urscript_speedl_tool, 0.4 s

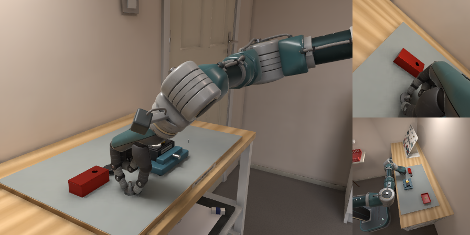R -80 289 494, -4 100 3, -86 -5 51, 8, tips 15 30 124, 15 64 126, 6 43 74, -10 40 66, -21 39 59. Base. Camera 318, 1 30 95, 100 -2 0

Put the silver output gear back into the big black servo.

speedl(in_tool([0.000, 0.000, 0.001, 0.00, 0.00, 0.00]), a=5)
rq_move(255)
set_thumb([0.000, 0.023, 0.002])
set_index([0.002, -0.024, 0.001])
set_middle([0.000, 0.000, 0.000])
set_ring([0.000, 0.000, 0.000])
set_little([0.000, 0.000, 0.000])
set_base([0.000, 0.000, 0.000])
